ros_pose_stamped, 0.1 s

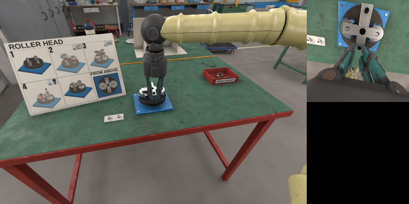R 606 -84 924, 0 0 -100, -6 -100 0, 19. Camera 134 -13 1264, 76 -11 -64, -14 -99 0
pose: {position: {x: 0.6060, y: -0.0844, z: 0.9238}, orientation: {x: -1.000, y: 0.028, z: 0.000, w: 0.000}}
gripper: {position: 0.0189}

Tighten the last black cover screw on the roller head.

pose: {position: {x: 0.6074, y: -0.0900, z: 0.9225}, orientation: {x: -0.981, y: -0.194, z: 0.000, w: 0.001}}
